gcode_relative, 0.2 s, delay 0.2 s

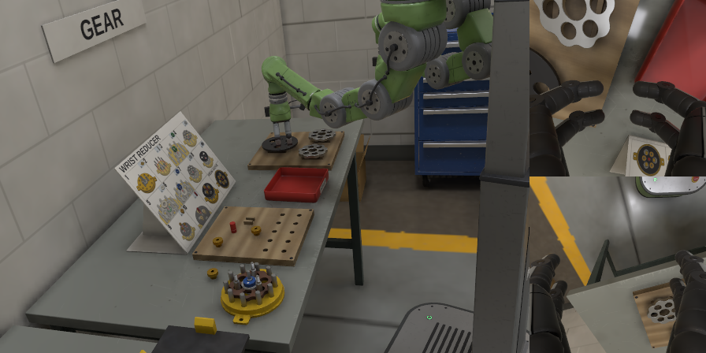R 376 -372 144, 0 0 -100, 0 100 0, 126, tips 18 -74 147, 18 74 147, -18 74 147, -18 -74 147. L 596 8 86, 0 0 -100, -57 82 0, 29, tips 19 22 130, 18 -22 130, -18 -22 131, -18 22 131. Base. Camera -320 1330 761, 55 -71 -44, -82 -55 -14

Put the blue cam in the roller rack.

T1 G91 G1 X-0.1 Y0.1 Z0.1
T2 G91 G1 X-16.4 Y37.3 Z0.3 A-0.8 B1.9 C-6.8 S29.2
